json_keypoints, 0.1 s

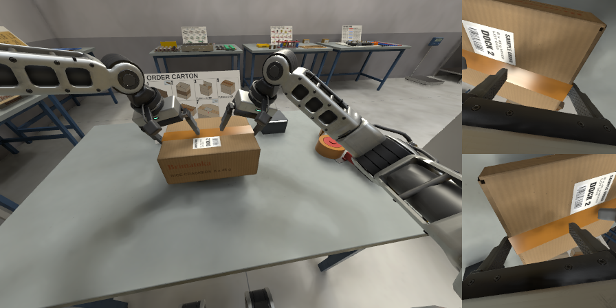R 536 -97 181, 28 34 -90, -10 94 32, 105. L 536 95 175, 29 -27 -92, 8 96 -26, 110. Base. Head -8 42. Camera 124 -11 452, 74 -10 -67, -14 -99 0
{"right": {"points": [502.0, -137.6, 288.7, 542.4, -155.7, 160.9, 529.6, -38.2, 201.3]}, "left": {"points": [501.5, 127.4, 285.4, 541.4, 157.1, 158.3, 531.2, 32.0, 192.4]}, "base": [0.0, 0.0, 0.000], "head": [-0.140, 0.733]}

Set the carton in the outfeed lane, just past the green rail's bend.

{"right": {"points": [500.8, -134.3, 289.9, 541.9, -148.1, 162.3, 528.3, -33.6, 204.5]}, "left": {"points": [500.5, 124.3, 288.4, 542.4, 151.2, 161.4, 530.2, 27.0, 197.5]}, "base": [0.0, 0.1, 0.000]}
